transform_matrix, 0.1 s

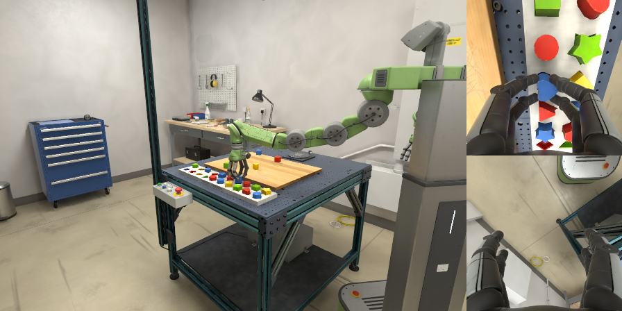R 451 -364 89, 0 0 -100, 0 100 0, 126, tips 18 -74 147, 18 74 147, -18 74 147, -18 -74 147. L 354 732 58, -5 -3 -100, -57 82 0, 15, tips 19 15 146, 18 -16 146, -18 -16 146, -18 16 146. Base. Camera -969 904 523, 96 -11 -25, -11 -99 -1
right matrix: -1.000 0.000 -0.002 0.451 0.000 1.000 -0.001 -0.364 0.002 -0.001 -1.000 0.089; gripper: 0.126; thumb: 0.018 -0.074 0.147; index: 0.018 0.074 0.147; middle: -0.018 0.074 0.147; ring: -0.018 -0.074 0.147
left matrix: -0.818 -0.574 -0.047 0.354 -0.573 0.819 -0.028 0.732 0.055 0.004 -0.998 0.058; gripper: 0.015; thumb: 0.019 0.015 0.146; index: 0.018 -0.016 0.146; middle: -0.018 -0.016 0.146; ring: -0.018 0.016 0.146
base: 0.000 0.000 0.000

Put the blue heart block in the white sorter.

right matrix: -1.000 0.000 -0.001 0.451 0.000 1.000 0.000 -0.364 0.001 0.000 -1.000 0.090
left matrix: -0.817 -0.575 -0.046 0.355 -0.574 0.818 -0.028 0.732 0.054 0.004 -0.999 0.052; gripper: 0.000; thumb: 0.018 0.012 0.145; index: 0.019 -0.012 0.145; middle: -0.017 -0.012 0.145; ring: -0.017 0.010 0.144
